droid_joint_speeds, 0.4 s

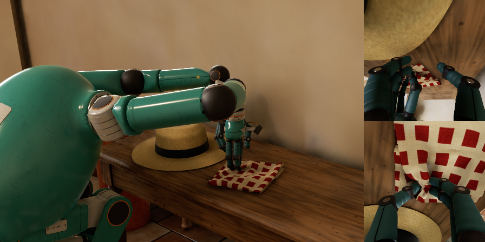R joints -24 111 66 117 -82 79 13, 490 -368 480, -2 -1 -100, -88 -48 2, 18, tips 0 -18 146, 12 18 147, -12 16 146. L joints 135 0 -60 37 -91 78 42, 566 -301 497, -15 -42 -89, 94 -35 1, 50, tips 0 34 146, 12 -33 147, -12 -33 147. Torso joints 15. Camera -741 -1545 1243, 62 71 -34, 73 -68 -8

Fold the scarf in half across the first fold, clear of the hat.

[0.00, 0.04, -0.01, -0.03, 0.01, -0.01, 0.00, 0.76, 0.000, -0.012, 0.000, 0.000, 0.011, 0.000, 0.000, 0.012, 0.000, 0.00, 0.00, 0.00, 0.00, 0.00, 0.00, 0.00, 0.60, 0.000, 0.000, 0.000, 0.000, 0.000, 0.000, 0.000, 0.000, 0.000, 0.000]
